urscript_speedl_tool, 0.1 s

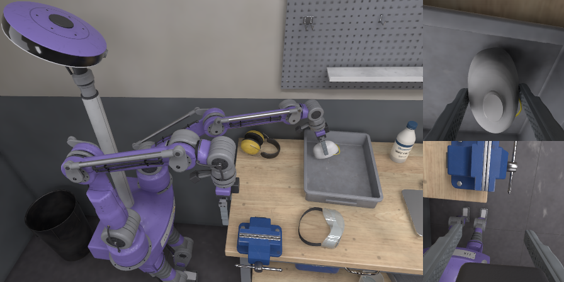R -24 793 552, 0 100 0, -15 0 -99, 80. L 432 1041 1039, 33 94 1, -3 0 100, 63. Camera 1109, -6 68 74, 100 9 0

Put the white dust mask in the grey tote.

speedl(in_tool([0.000, 0.000, 0.000, 0.00, 0.00, 0.00]), a=5) # right
rq_move(0) # right
speedl(in_tool([0.004, -0.002, -0.058, 0.00, 0.00, 0.00]), a=5) # left
rq_move(9) # left
